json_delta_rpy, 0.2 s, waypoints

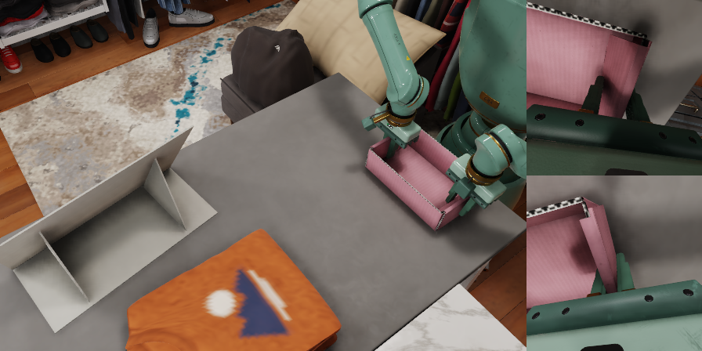R 492 -30 17, 0 -1 -100, -1 -100 1, 9. L 491 190 34, 1 -8 -100, 1 100 -8, 31. Base. Camera 1216 447 925, -36 -51 -78, -82 57 0

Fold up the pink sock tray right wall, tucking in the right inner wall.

{"right": {"position": {"x": 0.2, "y": -0.3, "z": -1.2}, "rotation": {"roll": -0.9, "pitch": 0.2, "yaw": 0.1}, "grip": 0.04}, "left": {"position": {"x": -0.2, "y": -0.1, "z": -8.9}, "rotation": {"roll": 2.4, "pitch": 0.2, "yaw": 0.0}}, "base": {"forward": 0.0, "left": -0.1, "turn_left": 0.0}}
